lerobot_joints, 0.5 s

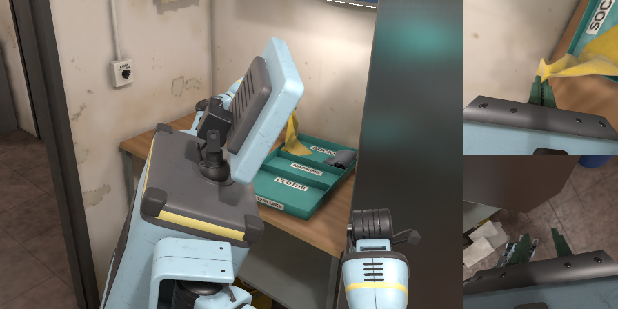R joints 102 46 -58 125 -94 103 48, 432 -178 201, 26 13 -96, 45 -89 0, 43. L joints 111 88 -82 51 -115 51 -63, 402 923 190, 41 64 -65, -35 -55 -76, 2. Torso joints 454. Base. Camera 63 -954 969, 6 88 -47, 100 -6 0
{"right_j1.pos": 102.2, "right_j2.pos": 45.9, "right_j3.pos": -58.3, "right_j4.pos": 124.6, "right_j5.pos": -93.7, "right_j6.pos": 103.2, "right_j7.pos": 47.7, "right_grip.pos": 39, "left_j1.pos": 111.0, "left_j2.pos": 87.8, "left_j3.pos": -82.2, "left_j4.pos": 51.4, "left_j5.pos": -115.1, "left_j6.pos": 50.7, "left_j7.pos": -63.3, "left_grip.pos": 2, "t1.pos": 453.8, "forward.pos": 0.0, "left.pos": 0.0, "turn_left.pos": 0.0}

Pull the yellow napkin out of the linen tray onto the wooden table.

{"right_j1.pos": 102.1, "right_j2.pos": 46.0, "right_j3.pos": -58.3, "right_j4.pos": 124.6, "right_j5.pos": -93.7, "right_j6.pos": 103.2, "right_j7.pos": 47.7, "right_grip.pos": 39, "left_j1.pos": 110.9, "left_j2.pos": 87.4, "left_j3.pos": -82.0, "left_j4.pos": 51.7, "left_j5.pos": -115.1, "left_j6.pos": 50.8, "left_j7.pos": -63.2, "left_grip.pos": 0, "t1.pos": 453.9, "forward.pos": 0.0, "left.pos": 0.0, "turn_left.pos": 0.0}
